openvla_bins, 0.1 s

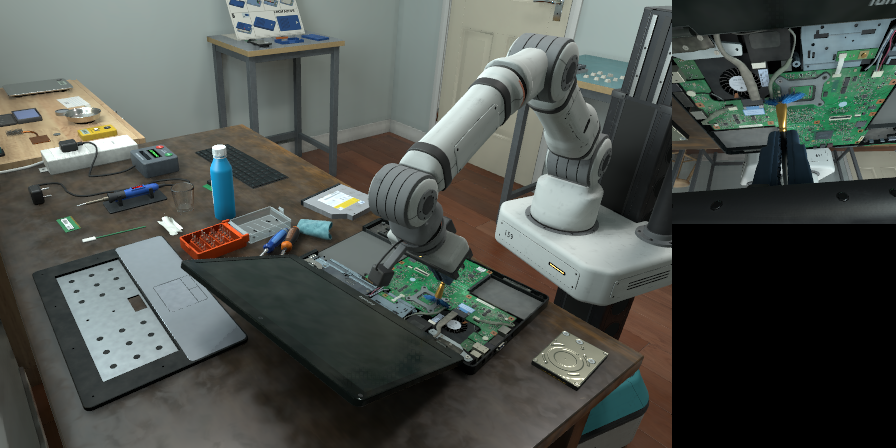R 172 80 822, 39 52 76, -71 -36 61, 6. Base. Camera 546, 2 -87 -49

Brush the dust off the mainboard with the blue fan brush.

129 129 127 128 128 128 0 128 128 128
